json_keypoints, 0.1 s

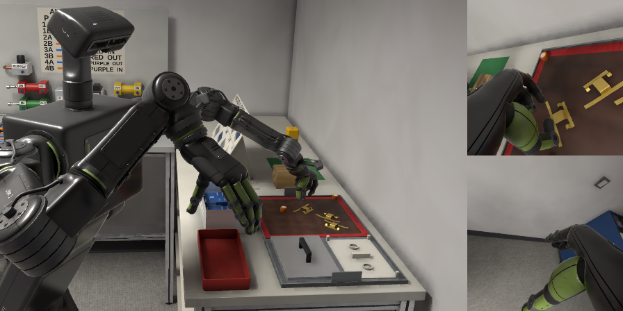R 462 -169 363, 0 0 -100, 100 0 0, 96, tips 15 -12 123, 21 106 124, 4 106 125, -13 107 122, -28 104 102. L 383 688 47, 0 3 -100, -28 -96 -3, 14, tips 18 -26 107, 17 -67 108, 6 -43 74, -9 -40 66, -22 -39 60. Base. Camera 794 -917 754, -37 87 -33, 91 41 5
{"right": {"points": [461.9, -169.1, 483.0, 403.7, -169.3, 363.1, 519.7, -169.3, 362.9], "thumb": [15.0, -12.0, 123.1], "index": [21.1, 105.6, 124.2], "middle": [4.0, 106.2, 125.3], "ring": [-12.5, 106.7, 121.6], "little": [-28.1, 104.4, 102.2]}, "left": {"points": [382.1, 684.7, 166.9, 377.8, 671.6, 46.4, 387.3, 704.4, 47.4], "thumb": [17.6, -26.0, 107.0], "index": [17.5, -67.1, 108.0], "middle": [6.4, -43.2, 74.1], "ring": [-9.5, -40.3, 65.8], "little": [-21.7, -39.4, 59.7]}, "base": [0.0, 0.0, 0.000]}

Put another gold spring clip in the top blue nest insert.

{"right": {"points": [461.6, -169.3, 483.2, 403.4, -169.5, 363.3, 519.4, -169.5, 363.1], "thumb": [14.9, -11.9, 123.1]}, "left": {"points": [381.2, 683.6, 156.6, 377.6, 671.0, 36.1, 387.0, 703.6, 37.2], "thumb": [17.7, -25.9, 107.0], "index": [17.5, -66.6, 108.0], "middle": [6.4, -43.3, 74.2], "ring": [-9.5, -40.3, 65.9], "little": [-21.5, -39.4, 59.8]}}
